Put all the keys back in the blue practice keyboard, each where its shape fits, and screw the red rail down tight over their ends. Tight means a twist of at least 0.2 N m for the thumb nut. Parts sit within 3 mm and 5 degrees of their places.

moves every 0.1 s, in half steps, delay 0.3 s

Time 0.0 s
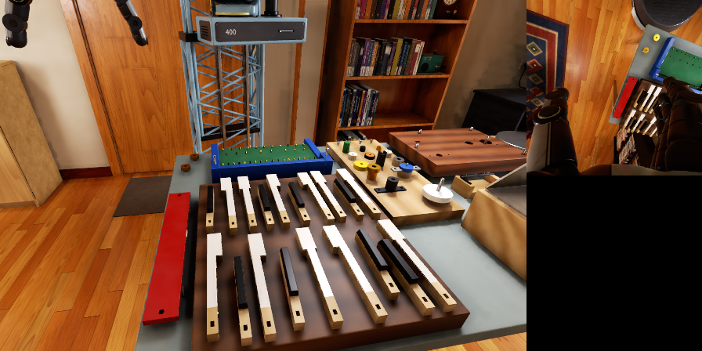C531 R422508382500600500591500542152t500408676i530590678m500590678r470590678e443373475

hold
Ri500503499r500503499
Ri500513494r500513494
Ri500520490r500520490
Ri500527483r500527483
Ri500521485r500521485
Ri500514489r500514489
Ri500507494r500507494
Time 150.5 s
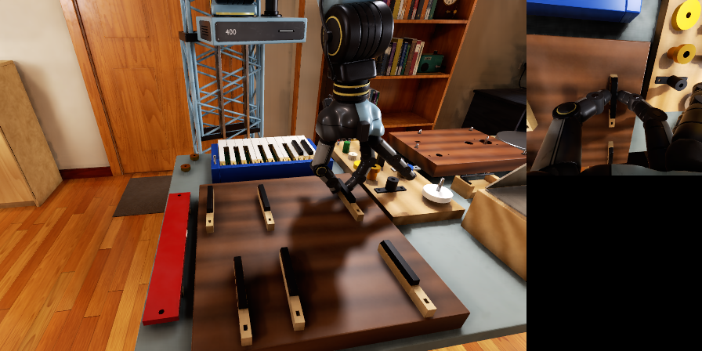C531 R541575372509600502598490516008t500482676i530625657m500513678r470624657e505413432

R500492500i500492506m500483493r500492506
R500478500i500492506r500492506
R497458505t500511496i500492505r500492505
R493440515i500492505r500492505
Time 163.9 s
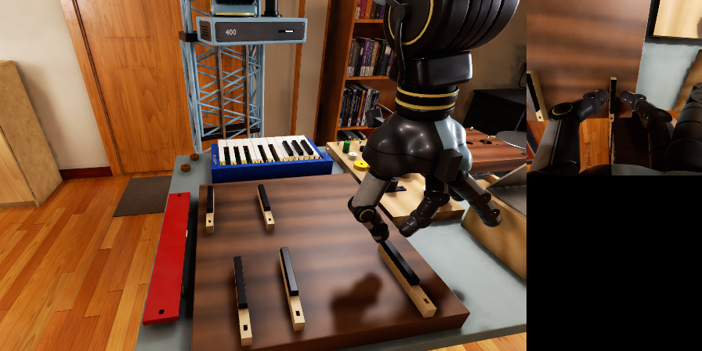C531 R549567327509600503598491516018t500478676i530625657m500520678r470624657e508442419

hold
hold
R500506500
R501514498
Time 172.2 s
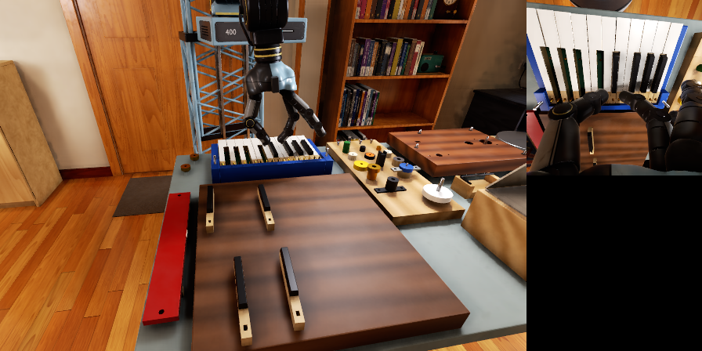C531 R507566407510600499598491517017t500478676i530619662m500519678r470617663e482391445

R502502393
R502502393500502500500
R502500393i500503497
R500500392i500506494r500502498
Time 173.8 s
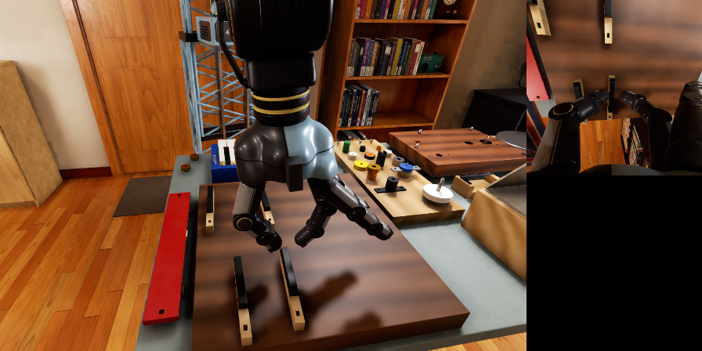C531 R508567322509600502599490513018t500479676i530619662m500520678r470623659e485437417

Ri500508493
Ri500503497
hold
hold
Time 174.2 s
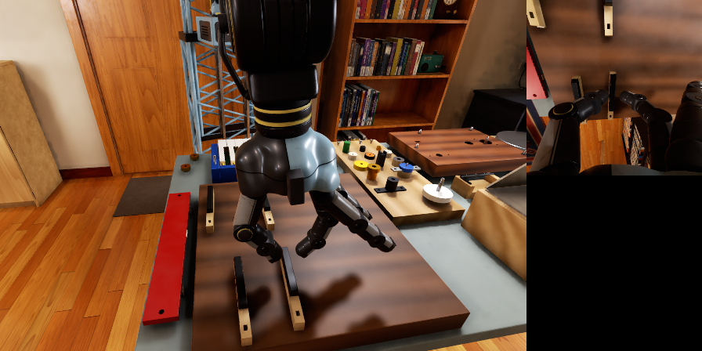C531 R508569320509600501599491512018t500479676i530623659m500520678r470623659e485439416

R500484500
R500470507
R499468539
R499480574500498500500
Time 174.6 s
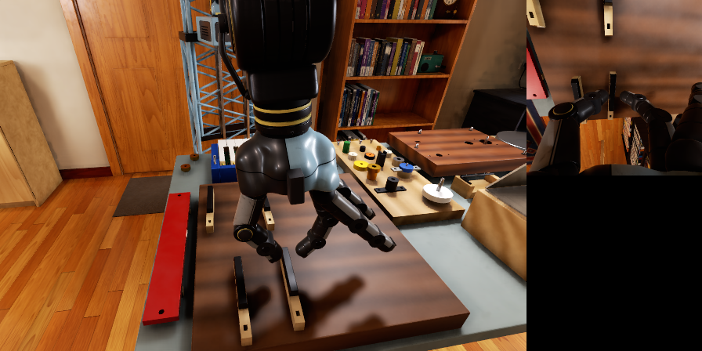C531 R508569320509600501599491512018t500479676i530624657m500520678r470623659e485439416

R498488595
R497494604
R498498607503498499500
R498498607
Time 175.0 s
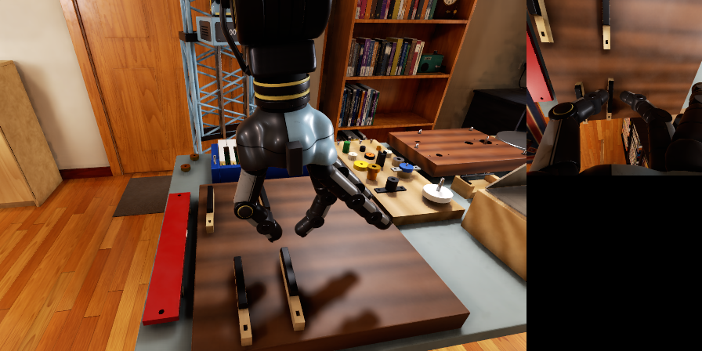C531 R508564328509600501599491512018t500479676i530624657m500520678r470623659e484428420

R496498606
R496500606502498501500e502442539
R496500606e505448538
R498498607e501452536
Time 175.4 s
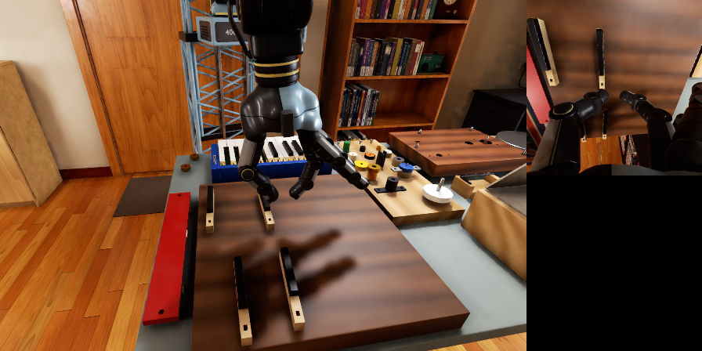C531 R508563350509600501599491514018t500479676i530625657m500520678r470623659e483412429

R496498606503498499500e499454537
R496498606e500458535
R498500607502498501500e501462533
R499500605e501464533
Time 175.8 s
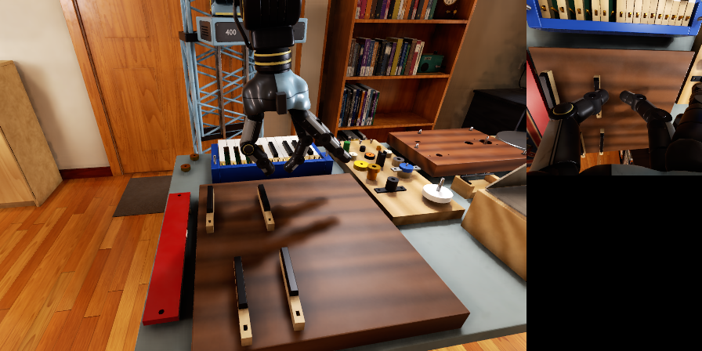C531 R507563373509600501599491514018t500479676i530625657m500520678r470623659e483400437

R499500605e502466532
R499500605501498498500e500470531
R498500602e502472527
R497502592502498501500e503480523
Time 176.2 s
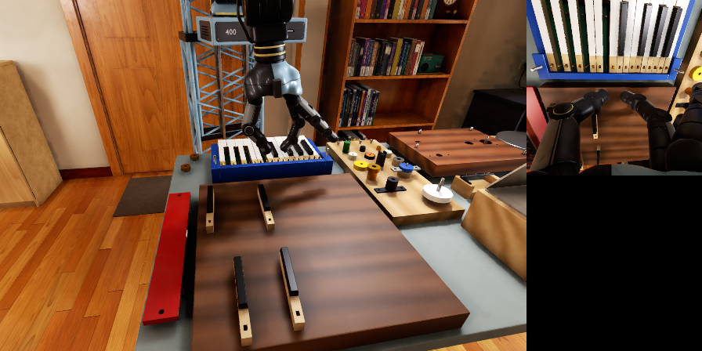C531 R507563396509600501598491516018t500479676i530625657m500520678r470623659e483392444

R498512564e503494507
R501518533e504508493
R500514512e502508489
Re500504496
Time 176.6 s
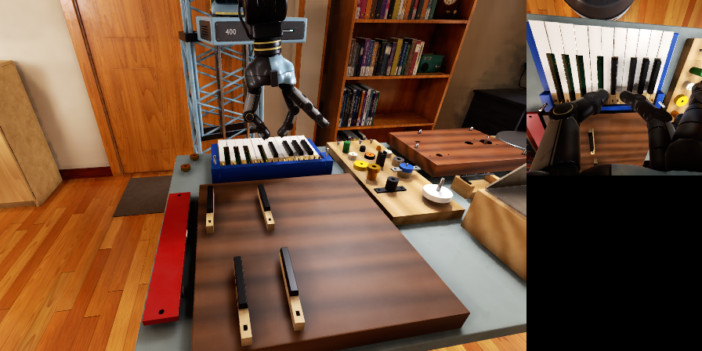C531 R506564417509600501598491517018t500479676i530625657m500520678r470623659e483386450

hold
hold
hold
R500500484
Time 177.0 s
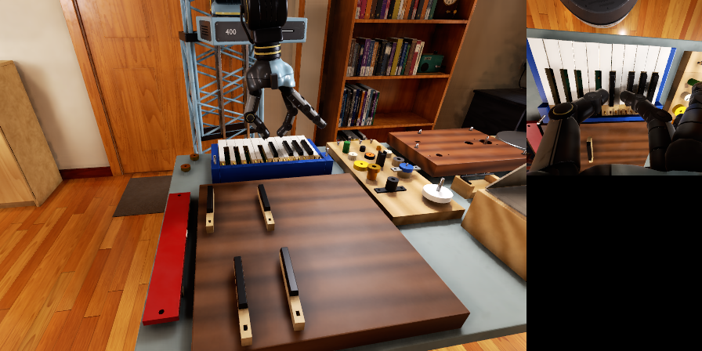C531 R506566422509600501598491517018t500479676i530625657m500520678r470623659e484387449

R501500461
R501502430
R502502405500502500500
R503500392
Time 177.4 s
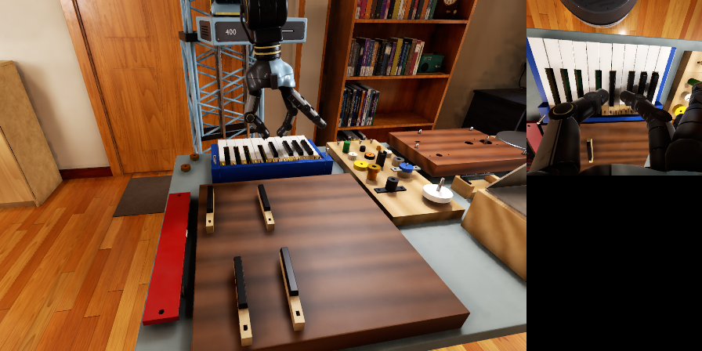C531 R506566420509600501598491517018t500479676i530625657m500520678r470623659e484387449

R502500389500502500500e500532469
R502500389498502499500e503536469
R503500387498502499500
R502500386498502499500
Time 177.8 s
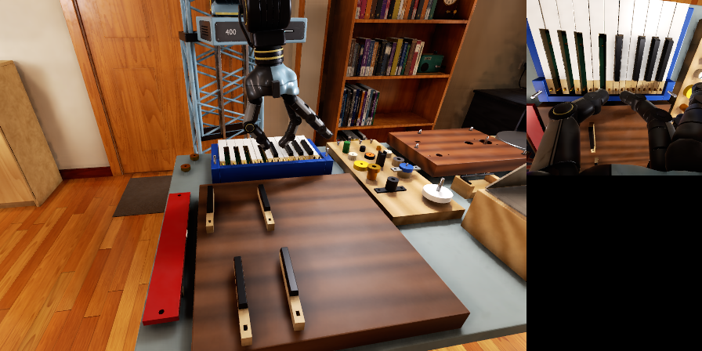C531 R507566402509600502598491516018t500479676i530625657m500520678r470623659e483392444

R501500388
R502502389498504499500
R502500389
R502500389
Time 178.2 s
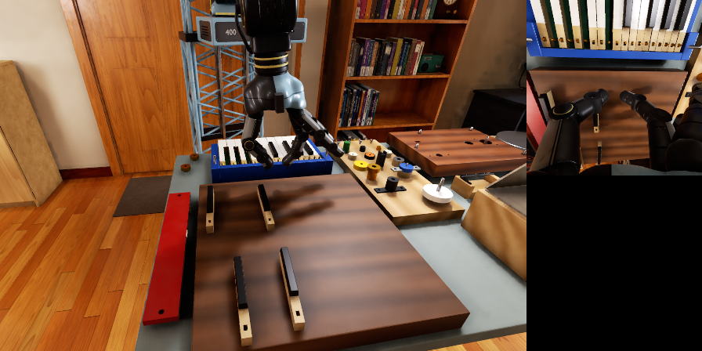C531 R507566378509600502598490515018t500479676i530625657m500520678r470623659e483400437

R501500388499502502500
R503502387e514568462
R503502387497502501500e513572463
R503502392e509578463
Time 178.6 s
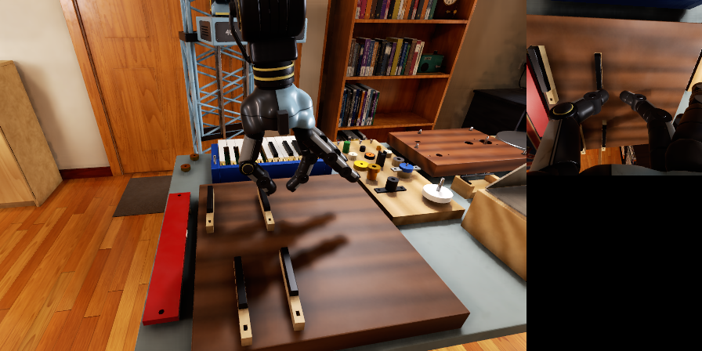C531 R508566351510600502599490513018t500479676i530625657m500520678r470623659e483416426

R502504401498502499500e506582466
R503512429
R502520462
R499514486
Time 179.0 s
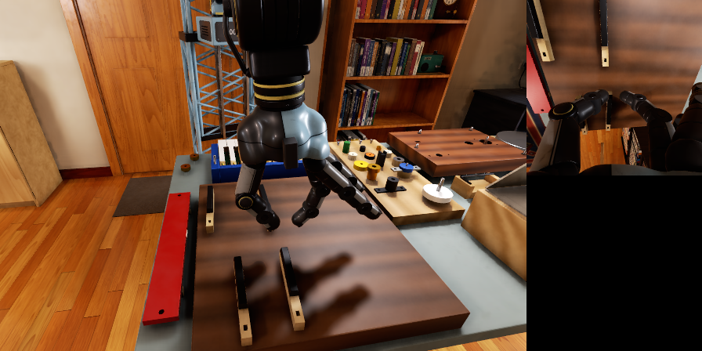C531 R508566331509600502599491512018t500479676i530625657m500520678r470623659e485428420

hold
R500500500
hold
hold
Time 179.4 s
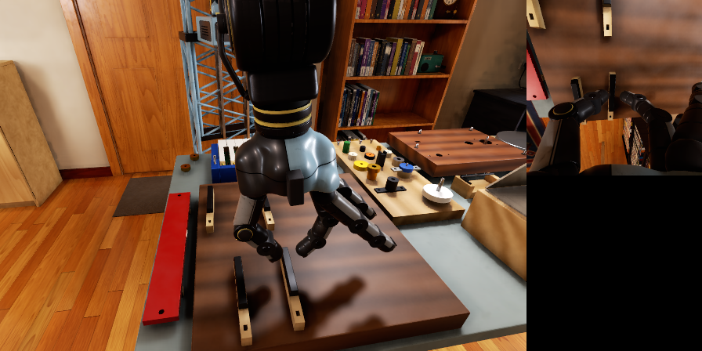C531 R508569320509600502599490511018t500479676i530625657m500520678r470623659e485440416

R500506500
R498512499
R498520499
R498524499
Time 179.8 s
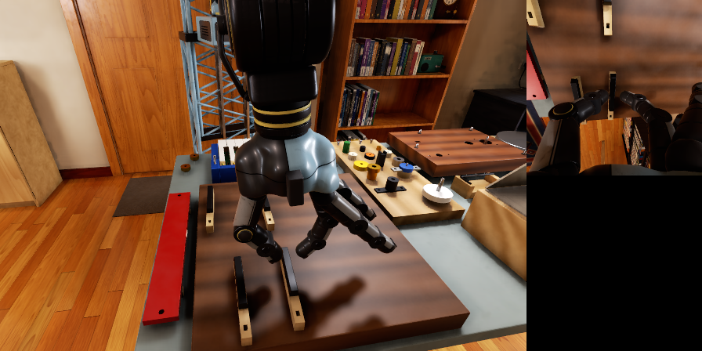C531 R508569320509600501599490511018t500479676i530625657m500520678r470623659e485439416

R500520500
R500510500
R502504501
hold
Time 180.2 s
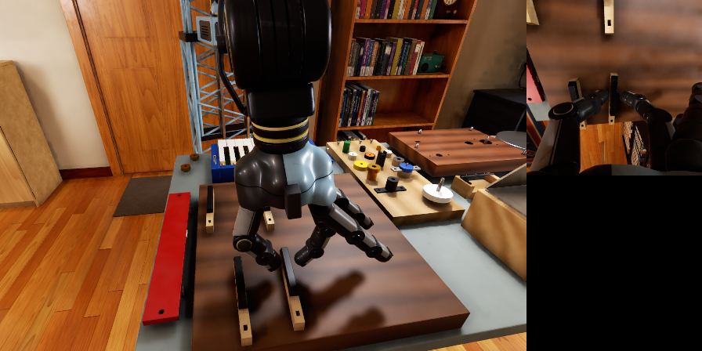C531 R508574320509600501599490511018t500479676i530625657m500520678r470623659e485442415

hold
hold
Rt500501500m500498500r500502498
Rt500504500m500495500
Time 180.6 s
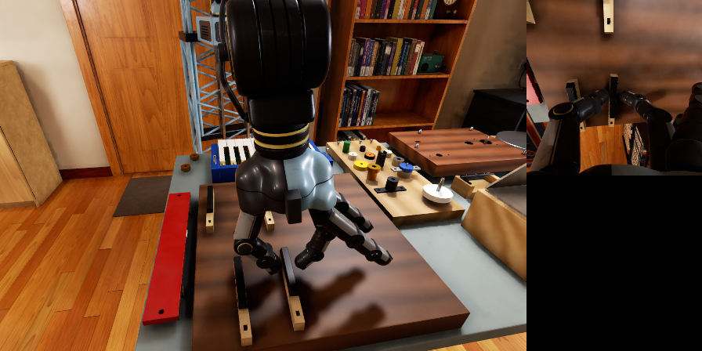C531 R508575320509600501599490511018t500479676i530625657m500520678r470623659e485443415

hold
Rt500504500m500495500
Rt500504500m500495500
Rt500504500m500495500
Rt500502499m500496498r500502498
Rt500506497i500495505m500490495r500499500
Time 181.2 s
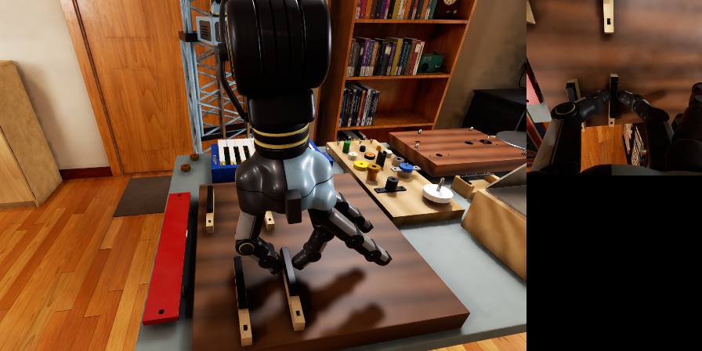C531 R508575320509600501599490511010t500482676i530625657m500515678r470622659e485443415

Rt500510495i500493506m500484492r500495504
Ri500493506m500484493r500493506
R500496500t500511496i500492506m500484493r500494504
R500484500t500510496i500492506r500495503
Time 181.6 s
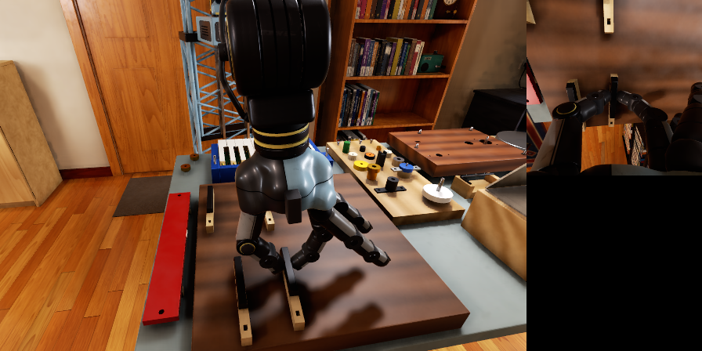C531 R508575320509600501599490511006t500483675i530622659m500513678r470619662e485443415

R498466503i500492506r500496503
R497444517i500492505r500492505
R497434536i500492505r500493504
R495452570i500494504r500497502
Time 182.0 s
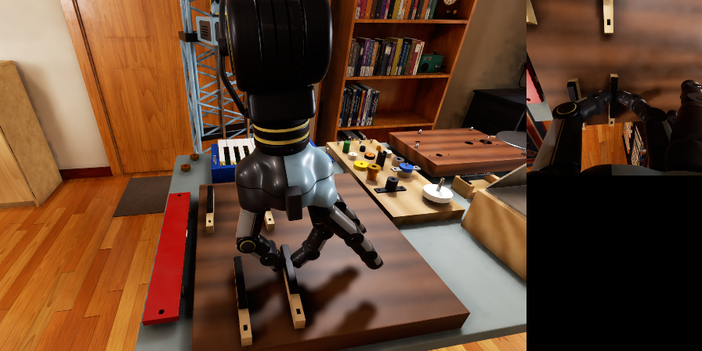C531 R508573320509600501599490511005t500484675i530613667m500512677r470610668e485443415

R492480598500498500500i500494503r500497501
R489496613
R488498615500498500500
R489498613i500496502r500496502
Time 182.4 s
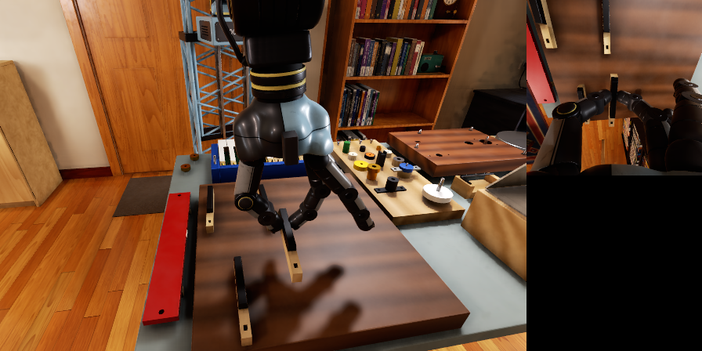C531 R507562331509600501599491511005t500484675i530604672m500512677r470605672e484427420

R489500613502498501500i500495502r500495502
R491500614
R491498614503498499500i500497501r500496502e497446540
R489498613503496499500
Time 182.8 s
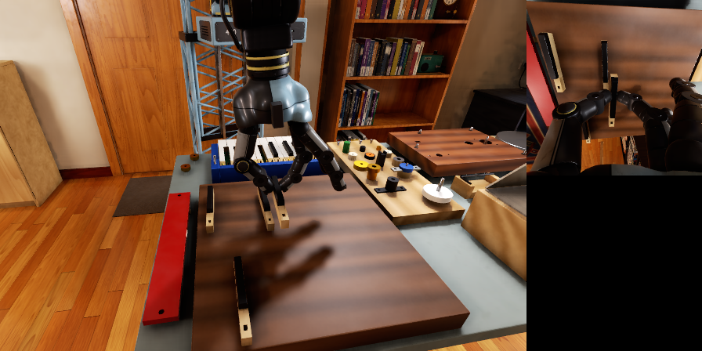C531 R505562355510600499599491513005t500484675i530599675m500512677r470600674e481410430

R489498613
R489500613
R489500613502498501500
R489500613
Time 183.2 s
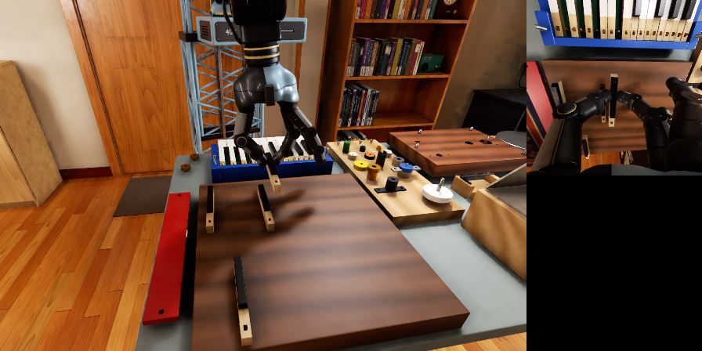C531 R503562379510600500598491515005t500484675i530595676m500512677r470595676e480398439

R490498611500498500500
R489502606501498498500
R491508595503498499500
R495520562502498501500
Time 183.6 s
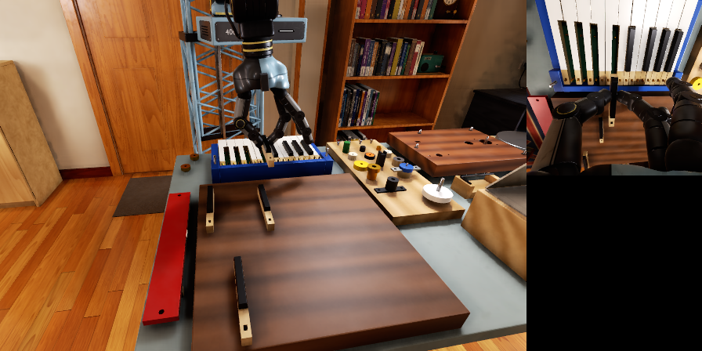C531 R501562403509600500598491516005t500484675i530595676m500512677r470595677e479389447

R498528529
R499524509
R498512499
hold
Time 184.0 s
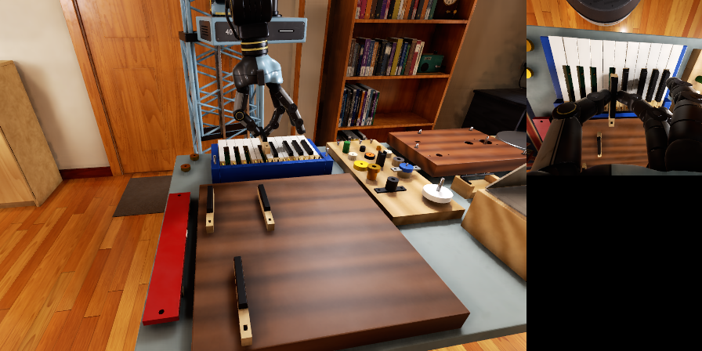C531 R499566420509600500598491517005t500484675i530595676m500512677r470595677e478386449

hold
hold
hold
hold
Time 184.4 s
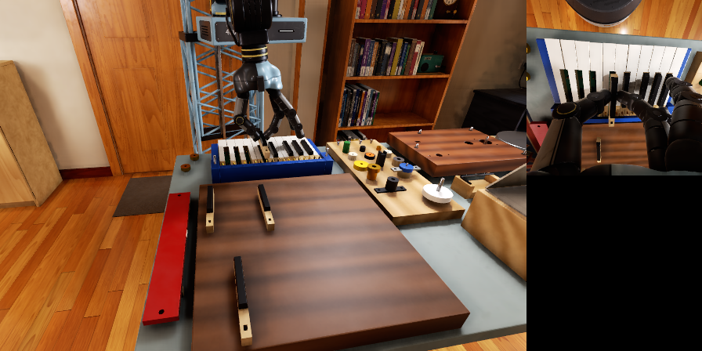C531 R499568420509600500598491517005t500484675i530595676m500512677r470595677e478388448

R500504500503500499500
R500508500506498499500
R498510499
R500510500
R500510500
R501510498
